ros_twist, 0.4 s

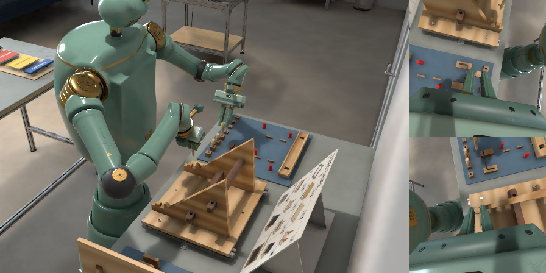R 341 -49 166, 6 50 -87, 99 -11 1, 14. L 394 152 149, -6 -50 -87, -99 11 0, 14. Base. Camera 753 -1193 1037, -25 79 -56, 95 32 2

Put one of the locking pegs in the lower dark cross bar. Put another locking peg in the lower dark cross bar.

right_twist: {linear: {x: -0.009, y: -0.194, z: 0.008}, angular: {x: 0.00, y: 0.00, z: 0.00}}
right_gripper: {position: 0.000}
left_twist: {linear: {x: 0.049, y: -0.115, z: 0.003}, angular: {x: 0.00, y: 0.00, z: 0.00}}
left_gripper: {position: 0.000}
cmd_vel: {linear: {x: 0.000, y: 0.000}, angular: {z: 0.000}}
